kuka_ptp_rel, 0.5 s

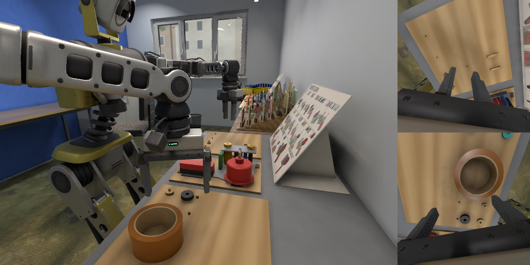R joints 99 61 -110 118 -92 77 -54, 384 -249 90, 1 1 -100, -94 -35 -1, 110. L joints 84 65 -86 112 -93 90 -76, 404 291 121, 0 0 -100, 85 -53 0, 33. Torso joints 380. Base. Camera 542 -583 323, -29 91 -30, 95 30 -2

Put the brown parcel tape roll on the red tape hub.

R: PTP_REL {A1 -1.25, A2 10.59, A3 -1.49, A4 3.14, A5 -3.62, A6 -0.56, A7 -6.71}
